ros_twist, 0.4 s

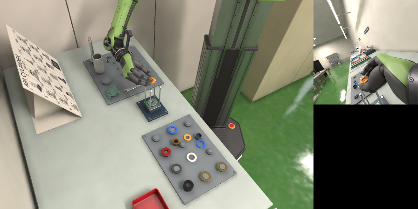R 246 -423 178, 28 85 -45, 96 -20 21, 24, tips 15 26 125, 24 63 125, 6 67 126, -10 40 64. Base. Camera 963 -423 881, -64 3 -77, 1 100 3

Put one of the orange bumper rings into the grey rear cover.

twist: {linear: {x: -0.002, y: 0.001, z: -0.075}, angular: {x: 0.00, y: 0.00, z: -0.01}}
gripper: {position: 0.022}
thumb: {thumb_x: 0.000, thumb_y: 0.000, thumb_z: 0.000}
index: {index_x: 0.000, index_y: 0.000, index_z: 0.000}
middle: {middle_x: 0.000, middle_y: 0.000, middle_z: 0.000}
ring: {ring_x: 0.000, ring_y: 0.000, ring_z: 0.000}
cmd_vel: {linear: {x: 0.000, y: 0.000}, angular: {z: 0.000}}
